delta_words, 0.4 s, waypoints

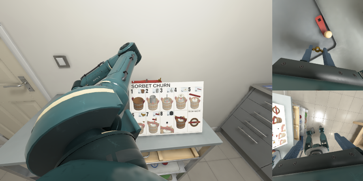R 320 136 -37, 0 100 0, 47 0 -88, 110. L -260 453 420, 12 98 16, 79 0 -62, 35. Base. Head 62 35. Camera 512, 0 57 82, 100 0 0

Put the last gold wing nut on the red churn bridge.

R right 0 L right 23 up 86 away 18 ccw 20 close 34 B500500500
